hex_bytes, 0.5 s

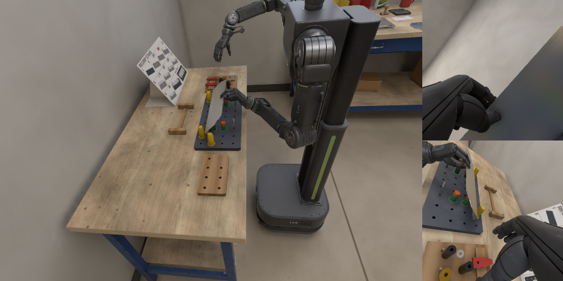R 16 557 1304, 0 100 0, -67 0 -74, 81, tips 13 -10 103, 18 89 104, 3 90 105, -11 90 102, -24 88 86. L -12 613 965, -98 17 2, 17 98 -11, 0, tips 12 -37 103, 20 -46 104, 4 -44 105, -9 -36 47, -18 -35 43. Base. Camera 1593, -8 68 73, 99 11 0

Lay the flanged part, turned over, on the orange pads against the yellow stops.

80080080080080080000080080080080080080080080080080080080080080080082DA0D76F716798702FFF800800800800800800800800800800800800800800800800800800
